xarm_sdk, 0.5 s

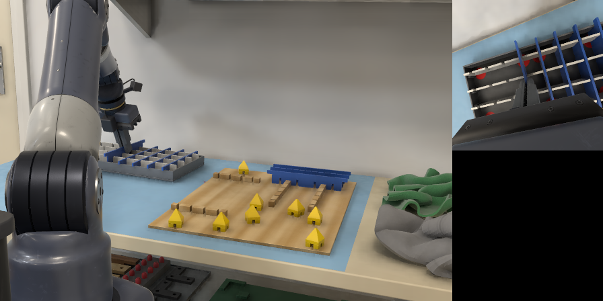R 665 236 848, 41 -3 -91, -6 -100 0, 3. Base. Camera -534 -448 1171, 92 31 -23, 33 -94 2
arm.set_servo_cartesian([665.5, 235.9, 848.4, 179.9, -24.1, -3.7])
arm.set_gripper_position(25)
base.move(0.0, 0.0, 0.0)

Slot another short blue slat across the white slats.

arm.set_servo_cartesian([666.6, 236.4, 843.0, 179.9, -24.1, -3.7])
arm.set_gripper_position(1)
base.move(-0.2, 0.1, 0.0)
